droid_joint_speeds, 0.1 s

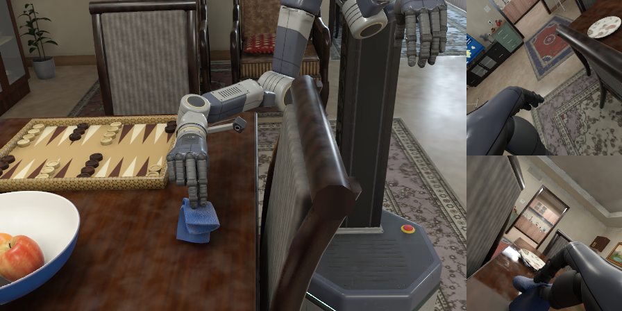R joints 53 23 -12 70 74 -47 -73, 584 -461 830, 65 4 -76, 76 4 65, 0, tips 9 37 124, 24 50 126, 7 56 127, -10 43 56, -22 42 51. L joints -84 72 48 100 -73 -96 -2, 424 -61 1057, 0 0 -100, -100 0 0, 96, tips 15 12 123, 21 -106 124, 4 -106 125, -13 -107 122, -28 -104 102. Torso joints 536. Camera 1323 -343 1316, -88 -6 -47, -4 100 -5

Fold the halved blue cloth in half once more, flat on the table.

[0.03, 0.08, -0.53, 0.23, -0.39, 0.29, 0.65, 1.00, 0.000, 0.000, 0.000, 0.000, 0.000, 0.000, 0.000, 0.000, 0.000, 0.000, 0.000, 0.000, 0.000, 0.000, 0.000, 0.00, 0.02, -0.01, -0.01, -0.01, -0.01, 0.00, 0.00, 0.000, 0.000, 0.000, 0.000, 0.000, 0.000, 0.000, 0.000, 0.000, 0.000, 0.000, 0.000, 0.000, 0.000, 0.000, -0.006]
